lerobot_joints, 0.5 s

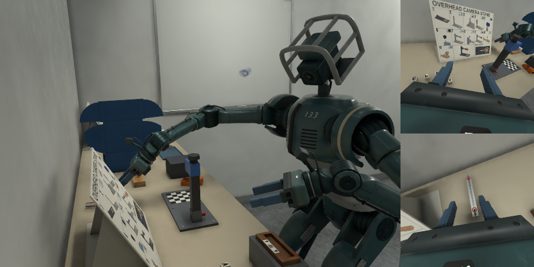R joints 90 28 -101 64 55 -52 -118, 733 -222 95, 71 -11 -70, -16 -99 0, 52. L joints -14 55 27 133 -102 47 -9, 442 286 194, 81 -50 -30, -53 -85 0, 65. Torso joints 296. Base. Camera 802 963 526, -30 -93 -22, -95 31 -3
{"right_j1.pos": 90.4, "right_j2.pos": 27.7, "right_j3.pos": -101.2, "right_j4.pos": 64.0, "right_j5.pos": 55.0, "right_j6.pos": -51.7, "right_j7.pos": -117.7, "right_grip.pos": 47, "left_j1.pos": -14.4, "left_j2.pos": 54.8, "left_j3.pos": 26.5, "left_j4.pos": 133.3, "left_j5.pos": -102.2, "left_j6.pos": 46.7, "left_j7.pos": -8.5, "left_grip.pos": 59, "t1.pos": 295.6, "forward.pos": 0.0, "left.pos": 0.0, "turn_left.pos": 0.0}

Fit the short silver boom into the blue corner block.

{"right_j1.pos": 88.3, "right_j2.pos": 26.6, "right_j3.pos": -101.4, "right_j4.pos": 61.2, "right_j5.pos": 53.9, "right_j6.pos": -49.1, "right_j7.pos": -118.2, "right_grip.pos": 47, "left_j1.pos": -14.4, "left_j2.pos": 54.8, "left_j3.pos": 26.5, "left_j4.pos": 133.3, "left_j5.pos": -102.2, "left_j6.pos": 46.7, "left_j7.pos": -8.5, "left_grip.pos": 59, "t1.pos": 295.7, "forward.pos": 0.0, "left.pos": -0.3, "turn_left.pos": 0.0}
